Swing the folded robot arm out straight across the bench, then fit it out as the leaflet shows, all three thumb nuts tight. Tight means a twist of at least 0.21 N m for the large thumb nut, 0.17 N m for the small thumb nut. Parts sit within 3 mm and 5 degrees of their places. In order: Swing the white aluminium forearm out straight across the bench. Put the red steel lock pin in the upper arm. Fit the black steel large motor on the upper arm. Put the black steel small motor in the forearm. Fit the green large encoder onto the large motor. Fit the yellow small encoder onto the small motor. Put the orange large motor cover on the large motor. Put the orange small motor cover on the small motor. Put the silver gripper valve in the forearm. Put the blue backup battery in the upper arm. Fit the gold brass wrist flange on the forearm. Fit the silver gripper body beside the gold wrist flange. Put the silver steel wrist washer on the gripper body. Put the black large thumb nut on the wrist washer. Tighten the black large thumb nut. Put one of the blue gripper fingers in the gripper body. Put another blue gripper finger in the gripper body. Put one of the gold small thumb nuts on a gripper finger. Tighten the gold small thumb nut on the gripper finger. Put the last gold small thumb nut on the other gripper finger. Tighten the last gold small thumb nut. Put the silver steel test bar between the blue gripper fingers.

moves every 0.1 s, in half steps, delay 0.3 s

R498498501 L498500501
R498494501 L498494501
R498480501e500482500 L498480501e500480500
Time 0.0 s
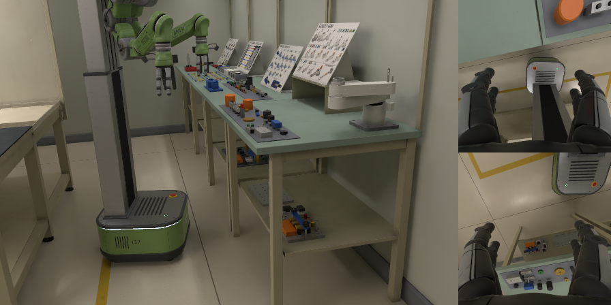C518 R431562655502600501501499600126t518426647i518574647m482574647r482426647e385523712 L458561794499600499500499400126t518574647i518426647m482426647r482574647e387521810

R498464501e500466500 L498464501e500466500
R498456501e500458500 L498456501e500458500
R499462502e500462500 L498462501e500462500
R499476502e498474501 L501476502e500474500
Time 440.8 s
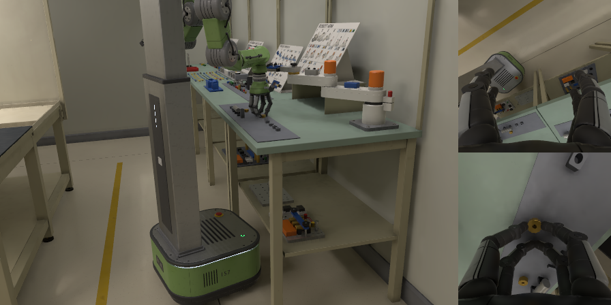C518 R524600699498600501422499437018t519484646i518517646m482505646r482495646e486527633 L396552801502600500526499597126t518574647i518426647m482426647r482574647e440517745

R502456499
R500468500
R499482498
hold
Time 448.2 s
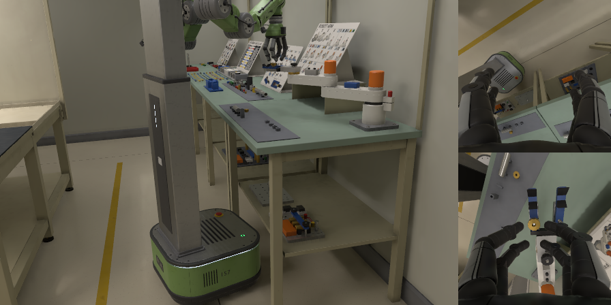C518 R548541717501600500557500582033t518475646i518524646m482521647r482479647e504502659 L397552801502600500526499597126t518574647i518426647m482426647r482574647e440517745

R493500506500386500500e502500508
R494498502501384502500e501494504
R493498498499384502500e499494502 Le500502500
R493500496498384501500e498500501
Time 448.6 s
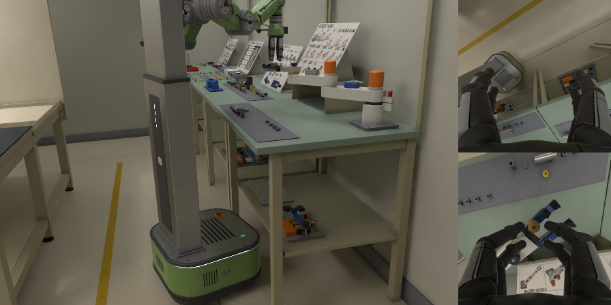C518 R546541721500600500476500597031t518477646i518524646m482523647r482476647e504501660 L396552801501600500526499597126t518574647i518426647m482426647r482574647e440517745

R495500495498384501500e496502499
R496498493498384501500e495502497
R498498492498384501500e495502497
R500500494498384501500e495504495
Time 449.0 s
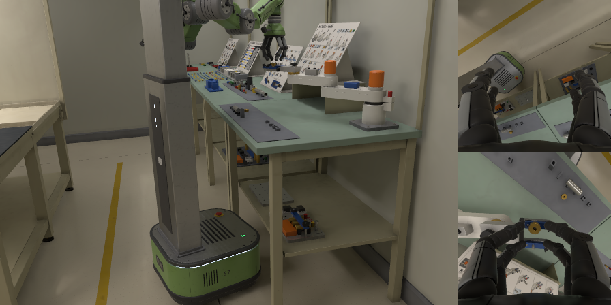C518 R544541722499600499411500546031t518477646i518524646m482523647r482476647e504501660 L397552801501600500526499597126t518574647i518426647m482426647r482574647e440517745

R504500493498384501500
R505498495500384500500e496502493
R505498496499384498500e496510495
R508498498499384498500e496512495
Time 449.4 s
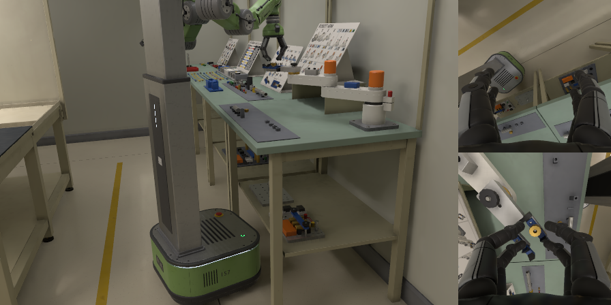C518 R542541720500600497407499463031t518477646i518524646m482523647r482476647e503500659 L397552801502600500526499597126t518574647i518426647m482426647r482574647e440517745

R506500500499384498500e498506494
R507500502499386498500e498504494
R504500507499384498500e499506498
R503500510501384498500e502508499
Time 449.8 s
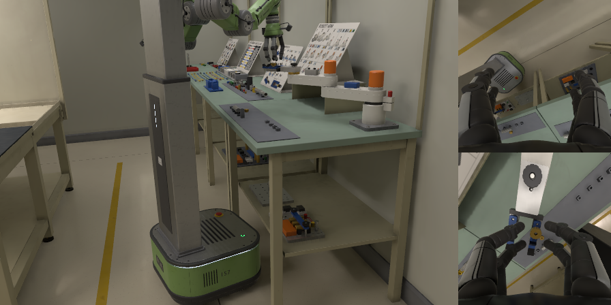C518 R543541718503600498468499405031t518477646i518524646m482523647r482476647e502502658 L397552801502600500526499597126t518574647i518426647m482426647r482574647e440517745

R501498510502384499500e499502498
R496498509502388499500e501498498
R496506507502408499500e499500498
R498514507502432499500
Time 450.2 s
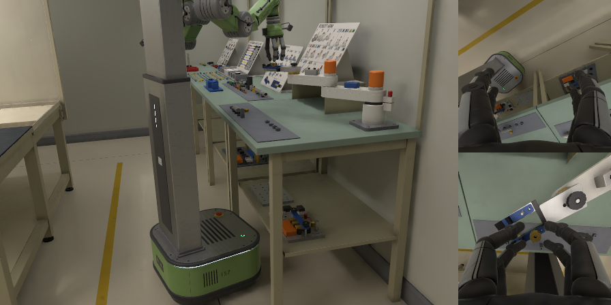C518 R545541719505600502550499413031t518477646i518524646m482523647r482476647e502503658 L397552801502600500526499597126t518574647i518426647m482426647r482574647e440517745

R499520502502462499500
R500522500
R499516498502498499500
hold
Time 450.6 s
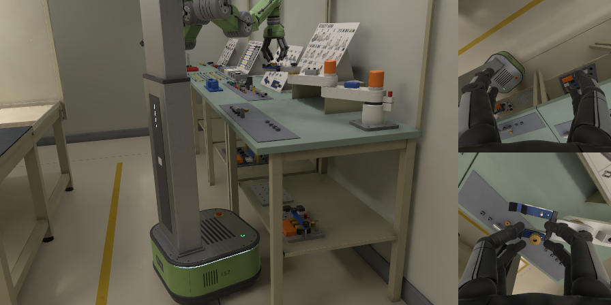C518 R546543722503600505591499458031t518477646i518524646m482523647r482476647e502503658 L397552801502600500526499597126t518574647i518426647m482426647r482574647e440517745

R499502496500500500500
hold
R499500498t500502500i500498500m500497500r500502500
Rt500504500i500496500m500495500r500505500
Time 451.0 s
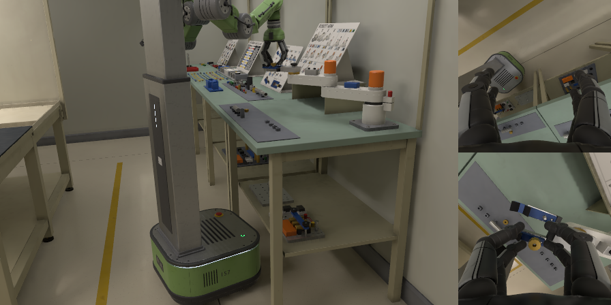C518 R546545722503600506592499460031t518477646i518524646m482523647r482477647e502504657 L397552801502600500526499597126t518574647i518426647m482426647r482574647e440517745

Rm500495500
Rt500504500i500496500m500495500r500505500
Rt500504500i500496500m500495500r500501500
Rt500504501i500496501m500499500
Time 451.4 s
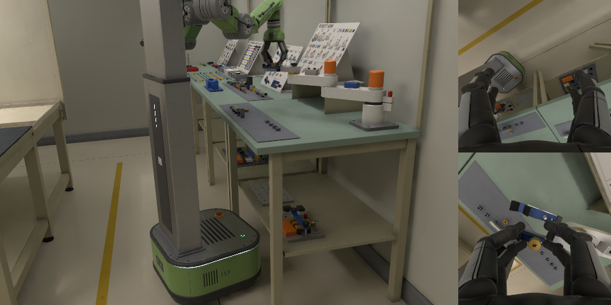C518 R546545722503600506592499460026t518479646i518522646m482520647r482480647e502504657 L397552801502600500526499597126t518574647i518426647m482426647r482574647e440517745

Ri500496500
Rt500503499i500494498m500491497r500509497
Rt500509495i500485493m500481492r500519492
Rt500513493i500481490m500475489r500525489
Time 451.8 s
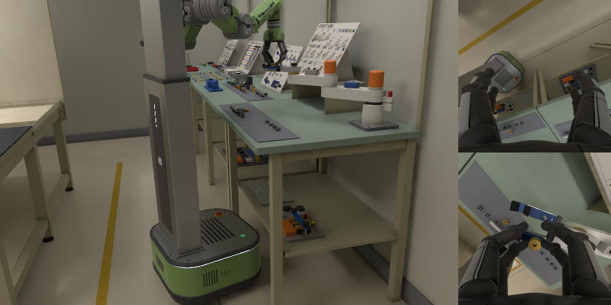C518 R546545722503600506592499460017t518484647i518517647m482518647r482481647e502504657 L397552801502600500526499597126t518574647i518426647m482426647r482574647e440517745

R499498498500502500500t500509495i500486493m500478490r500522490
R501498496500516500500i500493497m500478490r500522491
R505500495500534500500
R506500492500560500500r500522491
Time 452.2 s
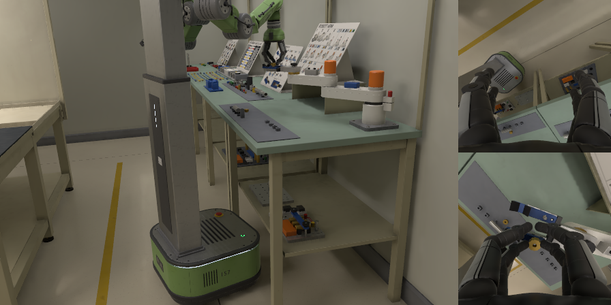C518 R546546722503600506592499460000t518492643i518504641m482516646r482483646e502505657 L397552801502600500526499597126t518574647i518426647m482426647r482574647e440517745

R507498490500582500500m500477490
R506498486500598500500
R504498484500608500500m500477490
R501500483500612500500
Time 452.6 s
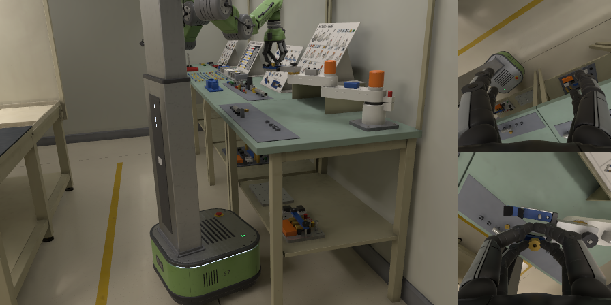C518 R546546721505600504574499433000t518492642i518504641m482516646r482483646e502506658 L397552801502600500526499597126t518574647i518426647m482426647r482574647e440517745

R499500484500614500500e501498502
R495500483500616500500m500477490e500486500
R491500484500614500500
R488500487500614500500t500504499i500495498r500521491
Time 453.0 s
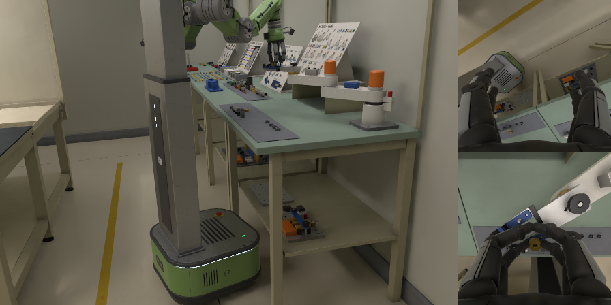C518 R547546718507600500505499400000t518492642i518504641m482517646r482483646e503508658 L397552801501600500526499597126t518574647i518426647m482426647r482574647e440517745

R487500489500614500500m500478490
R485500492501614502500
R484500496501616502500t500503498i500496498m500479491r500520492
R483500499498614501500t500502499i500497499m500480492r500518493
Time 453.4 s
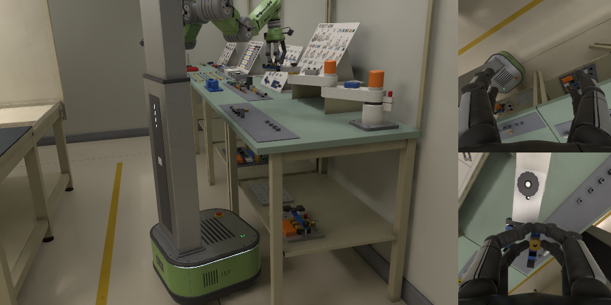C518 R545546716504600495429500430000t518492643i518504641m482517647r482483646e503508659 L397552801501600500526499597126t518574647i518426647m482426647r482574647e440517745

R484500502498614501500t500501500i500499500m500482493r500516494
R485500506500614500500t500501500
R486500508500614500500e499488496 Le500502500
R488500510501614502500t500494503i500510505m500497500r500502501e499494498
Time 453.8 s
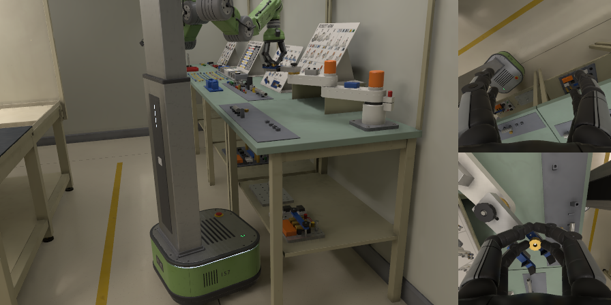C518 R542546716499600493400500505000t518492643i518505641m482517647r482483646e503506659 L396552801502600500526499597126t518574647i518426647m482426647r482574647e440517745

R491500513502616501500r500503500e499498498
R494500514502614499500r500504500e500504500
R496500514500610500500m500495499e500506500
R499500511501592502500i500501500r500507499e500506500
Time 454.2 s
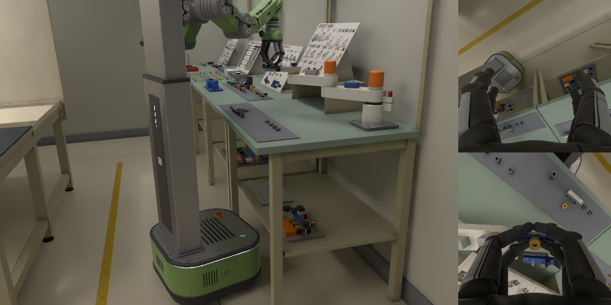C518 R540546718494600496437499578003t518489645i518509644m482517647r482482647e503504658 L396552801502600500526499597126t518574647i518426647m482426647r482574647e440517745

R500500508501570502500m500495499e499502498
R499500502500540500500m500495499r500508498e499502498
Rm500494498r500509497
Rr500509497
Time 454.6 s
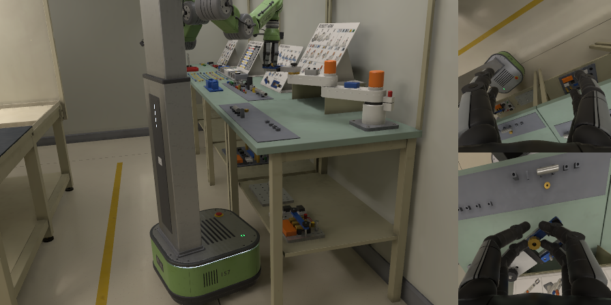C518 R541546720493600501505499600013t518486646i518515647m482517647r482481648e503505658 L397552801501600500526499597126t518574647i518426647m482426647r482574647e440517745

Rm500493498r500509497
Rt500497500i500503500m500495498r500507497
Rt500491500i500509500m500501498r500501497
R499498498m500503498r500499497
R499494498502498499500m500504498r500498497
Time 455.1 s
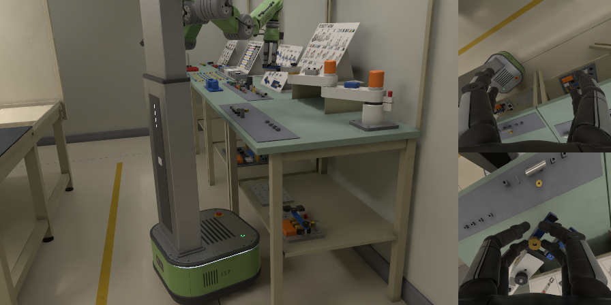C518 R541546721494600502517500599013t518486646i518515647m482517648r482482648e503505658 L397552801502600500526499597126t518574647i518426647m482426647r482574647e440517745

R499488498502492499500r500498498
R500488494500472500500m500504500r500498499
R502490491500448500500m500503501r500497501
R502494487500418500500r500497502e500484500
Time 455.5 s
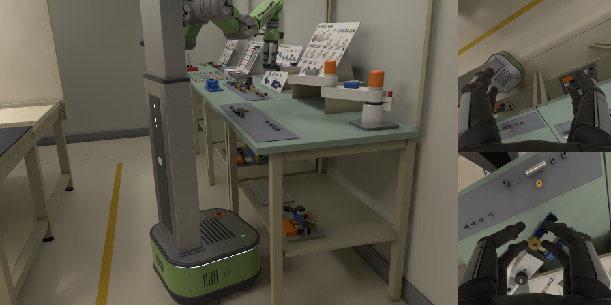C518 R541545721494600502515499599030t518477646i518523647m482520645r482480645e503505658 L397552801502600500526499597126t518574647i518426647m482426647r482574647e440517745

R503498482500392500500e500490500
R508500483500382500500e500490500 Le500502500
R511500487500380500500e501494502
R513500488500378500500e501500502
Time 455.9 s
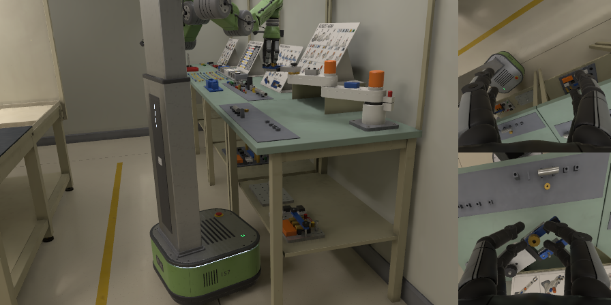C518 R541544719493600499469499595030t518477646i518523647m482524646r482477646e503501658 L397552801502600500526499597126t518574647i518426647m482426647r482574647e440517745

R514500490500378500500e500504500
R515500494500380500500e498506501
R516500498499380498500e498508501
R517498501499378498500e498508499
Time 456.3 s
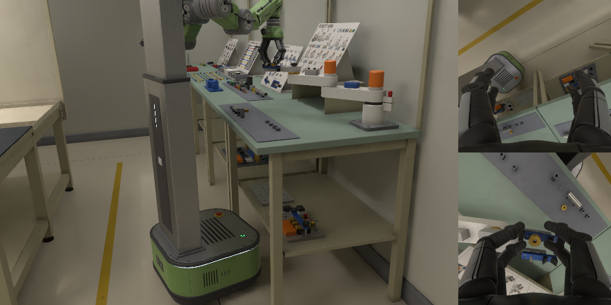C518 R542544717496600495407499536031t518477646i518523647m482524646r482477646e503501658 L396552801502600500526499597126t518574647i518426647m482426647r482574647e440517745

R516498504500378500500e498506499
R512498507500380500500e499506498
R511500509500380500500e497506497
R508500512500380500500e497506497
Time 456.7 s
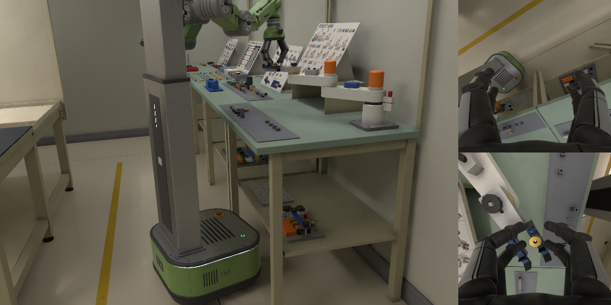C518 R544544716503600494413499451031t518477646i518523647m482524646r482477646e503502658 L397552801501600500526499597126t518574647i518426647m482426647r482574647e440517745

R504498513502380499500e499506496
R500498515502380499500e497504497
R496500514500380500500e499504498
R493500512500380500500e499502498
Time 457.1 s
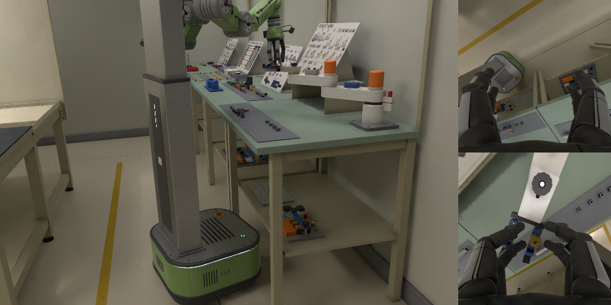C518 R546544718506600497483498401031t518477646i518523647m482524646r482477646e502503658 L397552801502600500526499597126t518574647i518426647m482426647r482574647e440517745

R491500511502384499500e499504498
R490502507502404501500e499500498
R492506502501430502500e499498498
R496508499500460500500
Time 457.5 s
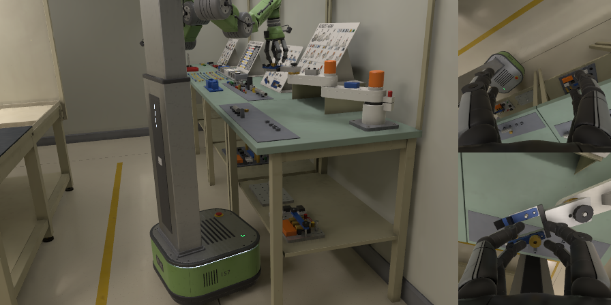C518 R546544720506600503565499424031t518477646i518523647m482524646r482477646e502504657 L397552801502600500526499597126t518574647i518426647m482426647r482574647e440517745

R498510499
hold
R499502498500500500500r500499501
hold
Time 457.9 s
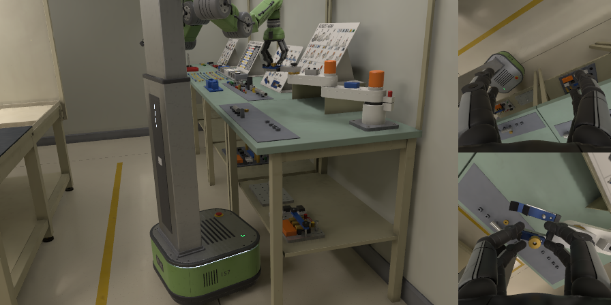C518 R546545721504600505592499460031t518477646i518523647m482524646r482477646e502504657 L397552801502600500526499597126t518574647i518426647m482426647r482574647e440517745

hold
Rt500502500i500497500m500498500r500502500
Rt500505500i500495500m500496500r500504500
Rm500496500r500505500
Rt500504500i500495500m500496500r500505500
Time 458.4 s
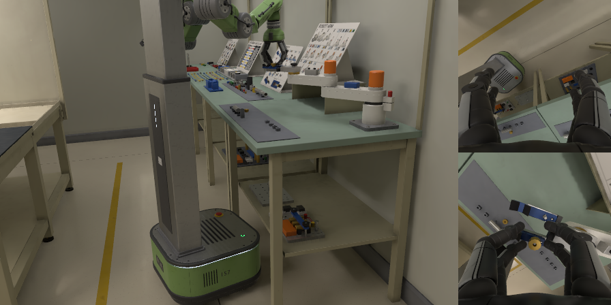C518 R546546721504600505592499460030t518477646i518523647m482524646r482478646e502504657 L397552801502600500526499597126t518574647i518426647m482426647r482574647e440517745

Rt500504500i500495500m500496500r500505500
Rm500496500r500499500
Rt500501500i500499500m500499500r500502499
Rt500504498i500492497m500491497r500510496
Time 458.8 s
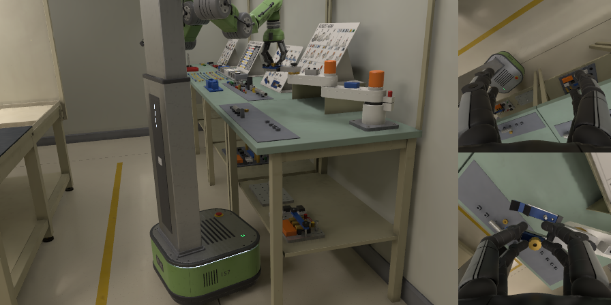C518 R545546721504600505592499460019t518483646i518517647m482520646r482482647e502504657 L396552801502600500526499597126t518574647i518426647m482426647r482574647e440517745

Rt500511495i500483492m500482492r500520492
Rt500517492i500476487m500474487r500528487
Ri500480489m500473487r500529486
Rt500508496i500488494m500475489r500527488
Rt500507497i500490496m500477490r500525489
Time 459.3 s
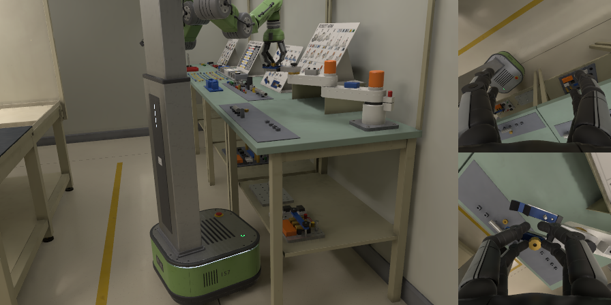C518 R545546721504600505592499460000t518491643i518506642m482517646r482483646e502504657 L397552801502600500526499597126t518574647i518426647m482426647r482574647e440517745

Rt500506497i500492496m500478490r500523489
R501498496502502499500t500505497i500492496m500479491r500522490
R503498495500516500500t500504498i500493497m500481492r500521491
R505498495500534500500i500494497r500520491
R508498491500560500500
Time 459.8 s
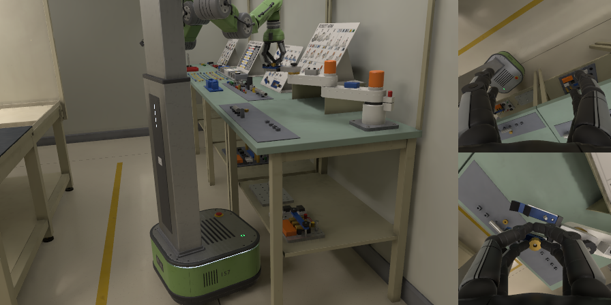C518 R545546722504600505592499460000t518492643i518504641m482517646r482483646e502504657 L397552801502600500526499597126t518574647i518426647m482426647r482574647e440517745

R509498489500580500500
R509500487500598500500
R506498484500608500500
R503498482500612500500
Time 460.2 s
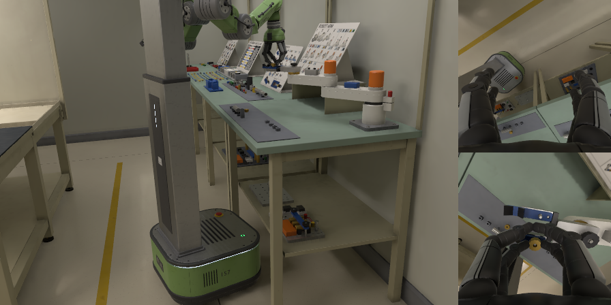C518 R546546721505600504574499432000t518492643i518504641m482517646r482483646e502506657 L397552801502600500526499597126t518574647i518426647m482426647r482574647e440517745

R501498481500612500500r500521491
R497498482500614500500e501488502
R493498483500614500500t500505498
R490498486500614500500m500480492
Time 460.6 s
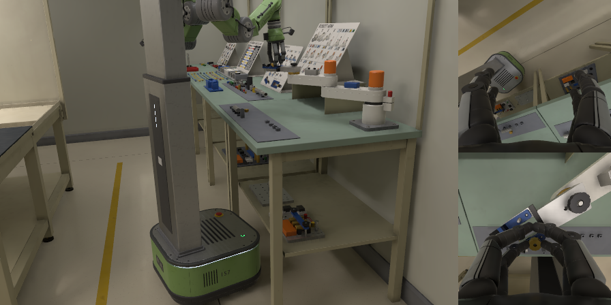C518 R546546718507600500504499400000t518492643i518504641m482518646r482483646e503509658 L397552801502600500526499597126t518574647i518426647m482426647r482574647e440517745

R488500489500612500500
R487498489500612500500r500520492
R486498494501614502500t500504498m500481492r500519492
R482500497501614502500i500495498m500482493
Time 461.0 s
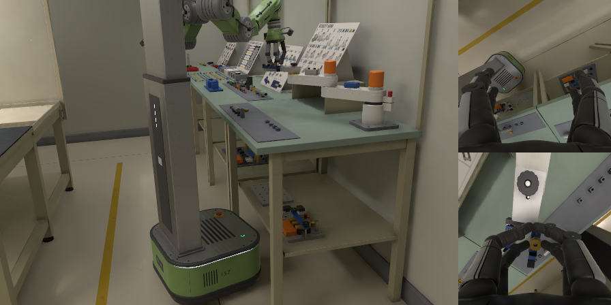C518 R545546716504600495428500430000t518492643i518504641m482518646r482484646e503508659 L397552801501600500526499597126t518574647i518426647m482426647r482574647e440517745

R483500499501614502500r500518492
R483500505500614500500t500503498i500496498r500518493
R483498507500612500500m500483494
R486500510501612502500t500503499
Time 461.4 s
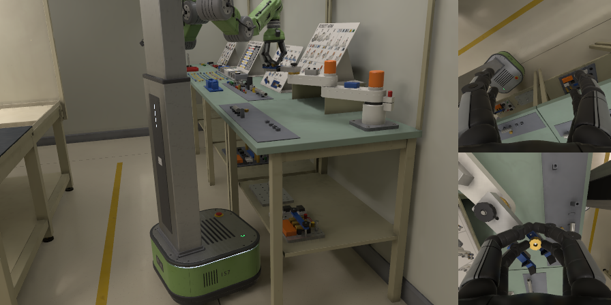C518 R542546716499600494400499506000t518492643i518504642m482518646r482484646e503506659 L397552801502600500526499597126t518574647i518426647m482426647r482574647e440517745

R489500512501614502500t500504499m500483493
R493500512501614502500i500495498m500482493r500520492
R496500514500608500500t500504498r500519492
R498500513500592500500t500503498i500496498m500484493r500518492
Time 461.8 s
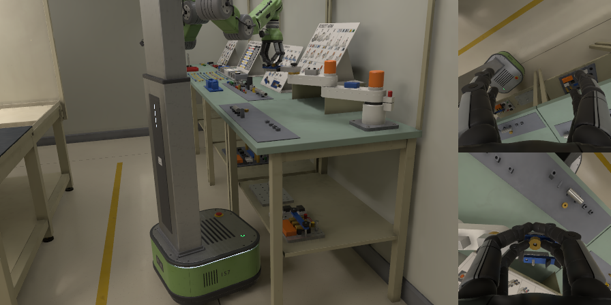C518 R541546718495600496438499578000t518491643i518504642m482517646r482483646e503506659 L397552801502600500526499597126t518574647i518426647m482426647r482574647e440517745

R500500508502570499500t500494503i500511505m500497501r500502500
R501500504502538501500r500503500
hold
R499500498500502500500m500495500r500505500
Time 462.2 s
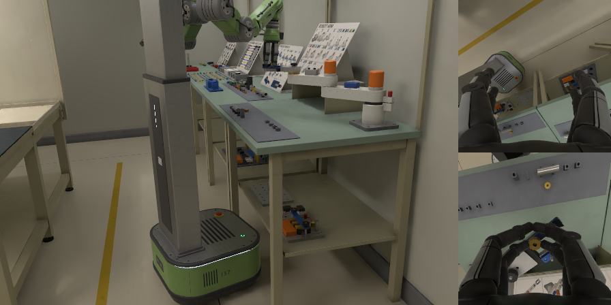C518 R541546720494600501506500600000t518491643i518504642m482517646r482483646e503509659 L396552801502600500526499597126t518574647i518426647m482426647r482574647e440517745

R499500498r500506499
Rm500495499r500507499
Rt500497500i500503500m500497498r500504498
Rt500491500i500509500m500503498r500498498
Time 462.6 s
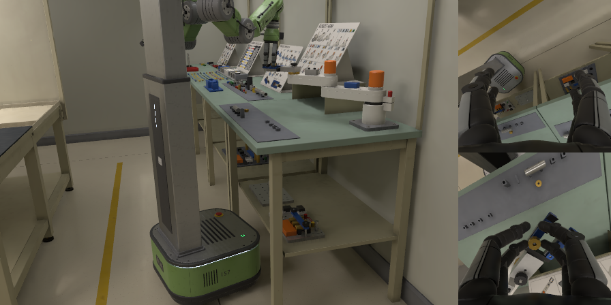C518 R541546721494600502517499599012t518486646i518514647m482518648r482482648e503509659 L397552801502600500526499597126t518574647i518426647m482426647r482574647e440517745

R499500498500498500500t500491500m500505498r500497498
R499494498500496500500m500506499r500496499
R501488498500492500500e499478496 Le500502500
R500488494500472500500r500497500
R499492490500448500500
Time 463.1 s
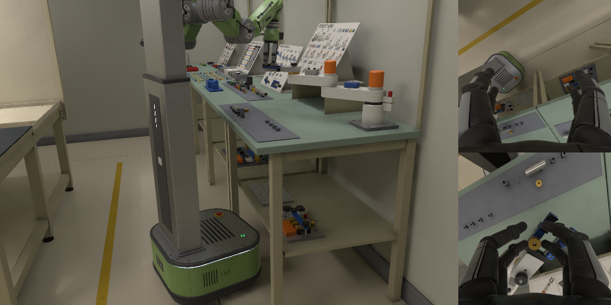C518 R541546721494600502516499599028t518478646i518522647m482520646r482480646e503508659 L397552801502600500526499597126t518574647i518426647m482426647r482574647e440517745

R502496485500418500500r500499501
R505498482500394500500
R508498483500382500500e497484497
R510498485500380500500e500496500
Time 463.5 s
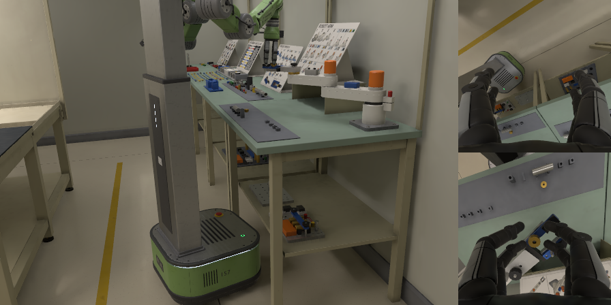C518 R541544720494600500488499599031t518476646i518523647m482524646r482477646e503503658 L397552801502600500526499597126t518574647i518426647m482426647r482574647e440517745

R513500488500380500500e500500500
R514500490500380500500e500500500
R515500494500380500500e500504500
R516500498500378500500e500506500
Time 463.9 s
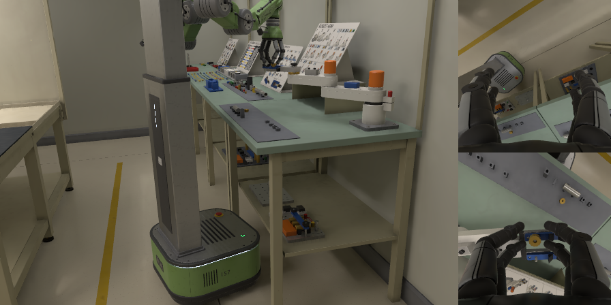C518 R541544718496600495417499556031t518476646i518523647m482524646r482476647e503500658 L397552801502600500526499597126t518574647i518426647m482426647r482574647e440517745

R517500501500378500500e500506500
R516498504500380500500e498506499
R512498507500380500500e497506497
R511500509499380498500e497508497
